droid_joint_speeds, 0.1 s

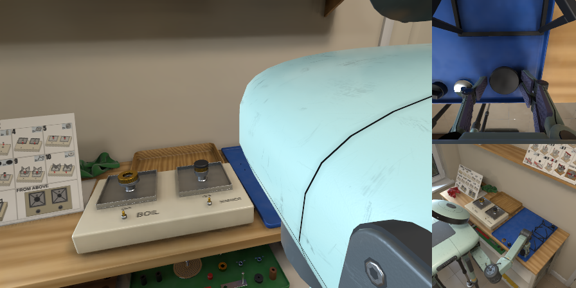R joints 105 103 -77 116 -73 96 11, 525 -296 26, 0 0 -100, 5 -100 0, 66. Torso joints 581. Base. Camera 6 233 443, 91 -13 -39, -15 -99 -4

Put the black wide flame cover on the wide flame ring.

[0.00, 0.00, 0.00, 0.00, 0.00, 0.00, 0.00, 0.56, 0.000, 0.000, 0.000, 0.00]
